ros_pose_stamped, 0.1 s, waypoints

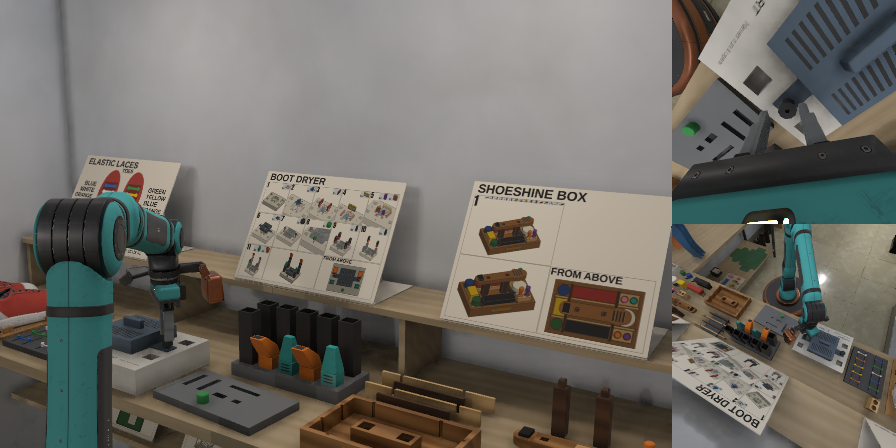R 689 175 884, 0 0 -100, 78 63 0, 40. Camera -790 -626 1461, 95 25 -19, 26 -97 0
pose: {position: {x: 0.6890, y: 0.1750, z: 0.8841}, orientation: {x: -0.432, y: -0.902, z: 0.001, w: 0.001}}
gripper: {position: 0.0399}

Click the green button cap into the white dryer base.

pose: {position: {x: 0.6156, y: 0.0982, z: 0.8978}, orientation: {x: -0.433, y: -0.901, z: 0.001, w: 0.001}}
